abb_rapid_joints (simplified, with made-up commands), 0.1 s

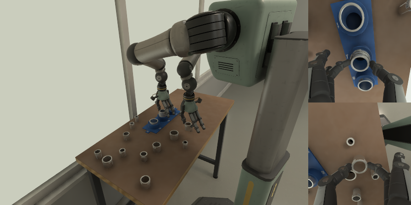R joints 75 -3 -114 108 -72 -20 21, 276 52 91, -2 0 -100, -100 0 2, 35, tips 0 -27 144, 23 88 140, 0 25 146, -23 88 140. L joints 75 9 -106 74 -69 -8 -24, 513 32 73, -3 1 -100, 100 1 -3, 44, tips 0 33 145, 23 -78 144, 0 -29 147, -23 -77 145. Torso joints 933. Base. Camera -272 716 645, 71 -55 -44, -63 -77 -5
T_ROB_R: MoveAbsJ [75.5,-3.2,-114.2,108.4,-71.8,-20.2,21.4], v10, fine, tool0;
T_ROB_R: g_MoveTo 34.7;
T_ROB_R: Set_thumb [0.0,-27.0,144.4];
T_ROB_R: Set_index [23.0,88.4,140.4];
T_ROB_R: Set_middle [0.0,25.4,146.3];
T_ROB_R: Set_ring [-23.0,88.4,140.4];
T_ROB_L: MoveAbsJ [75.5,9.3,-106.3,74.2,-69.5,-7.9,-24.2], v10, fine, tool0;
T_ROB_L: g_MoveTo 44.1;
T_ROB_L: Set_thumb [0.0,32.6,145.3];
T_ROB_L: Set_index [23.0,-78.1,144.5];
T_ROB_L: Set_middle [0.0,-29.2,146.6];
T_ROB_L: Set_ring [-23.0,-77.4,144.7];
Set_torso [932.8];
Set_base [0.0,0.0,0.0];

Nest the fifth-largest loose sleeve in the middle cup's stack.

T_ROB_R: MoveAbsJ [77.6,-1.5,-112.5,107.7,-72.2,-17.5,18.9], v300, fine, tool0;
T_ROB_R: g_MoveTo 20.1;
T_ROB_R: Set_thumb [0.0,-17.5,141.6];
T_ROB_R: Set_index [23.0,90.1,139.7];
T_ROB_R: Set_middle [0.0,11.3,142.4];
T_ROB_R: Set_ring [-23.0,90.1,139.7];
T_ROB_L: MoveAbsJ [76.0,9.6,-105.9,75.0,-70.1,-7.8,-23.7], v40, fine, tool0;
T_ROB_L: g_MoveTo 55.1;
T_ROB_L: Set_thumb [0.0,39.0,144.8];
T_ROB_L: Set_index [23.0,-86.2,140.4];
T_ROB_L: Set_middle [0.0,-35.8,146.7];
T_ROB_L: Set_ring [-23.0,-87.0,140.1];
Set_base [0.2,-0.1,0.0];
